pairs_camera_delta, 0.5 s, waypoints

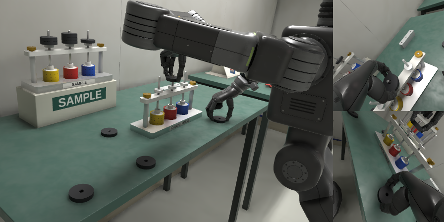R 221 28 1156, -10 93 35, -99 -8 -8, 49, tips 15 11 124, 24 75 125, 6 75 125, -11 43 56, -22 42 51. L 28 -130 1032, -9 93 36, 51 35 -78, 48, tips 15 -15 124, 24 -79 126, 6 -79 125, -10 -42 56, -22 -41 51. Base. Camera 1272, 9 -93 -35

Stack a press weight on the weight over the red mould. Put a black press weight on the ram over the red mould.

R: position x=+0 y=+1 z=+1 rotation rx=+0.1 ry=-0.1 rz=+0.1 grip=-15 thumb thumb_x=+0 thumb_y=+22 thumb_z=-3 index index_x=-1 index_y=-10 index_z=-2 middle middle_x=+0 middle_y=-12 middle_z=-3 ring ring_x=+0 ring_y=+0 ring_z=+0 little little_x=+0 little_y=+0 little_z=+0 | L: position x=-2 y=+11 z=+3 grip=-15 thumb thumb_x=+1 thumb_y=-21 thumb_z=-4 index index_x=-1 index_y=+11 index_z=-1 middle middle_x=+0 middle_y=+10 middle_z=-2 ring ring_x=+0 ring_y=+0 ring_z=+0 little little_x=+0 little_y=+0 little_z=+0 | base forward=+0 left=+0 turn_left=+0.0
